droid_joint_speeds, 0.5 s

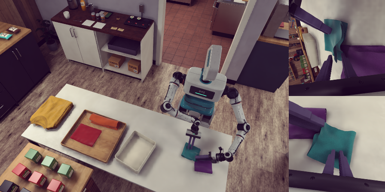R joints 78 3 -113 98 39 -75 106, 460 51 20, 54 6 -84, 10 -99 0, 13. L joints 36 38 -43 68 109 -63 -172, 541 137 33, 16 -83 -53, -10 52 -85, 30. Torso joints 399. Base. Camera 1354 -13 1721, -59 -25 -77, -39 92 -1

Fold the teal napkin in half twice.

[0.00, 0.00, 0.00, 0.00, 0.00, 0.00, 0.00, 0.90, 0.01, -0.03, -0.02, 0.00, -0.03, 0.02, 0.03, 0.76, 0.000, 0.000, 0.000, 0.000]
